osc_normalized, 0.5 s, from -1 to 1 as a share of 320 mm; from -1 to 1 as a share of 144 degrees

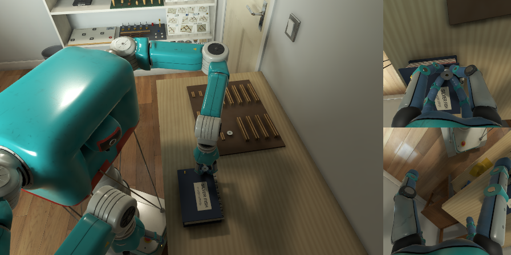R 321 -240 900, -1 -2 -100, 88 48 -2, 126, tips 0 -72 123, 95 0 110, 0 72 123, -95 0 110. L 416 89 821, 0 0 -100, 42 91 0, 19, tips 0 16 123, 16 0 123, 0 -17 123, -16 0 123. Base. Camera 526 -369 1549, -22 64 -74, 94 33 0

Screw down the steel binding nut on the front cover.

[0.000, 0.000, 0.000, 0.000, 0.000, 0.000, -1.00, 0.000, 0.000, 0.000, 0.000, 0.000, 0.000, 0.000, 0.000, 0.000, 0.000, 0.000, 0.000, 0.000, 0.002, 0.000, -0.001, -0.001, -0.445, 0.93, 0.000, 0.000, 0.000, 0.000, 0.000, 0.000, 0.000, 0.000, 0.000, 0.000, 0.000, 0.000, 0.000, 0.000, 0.000]
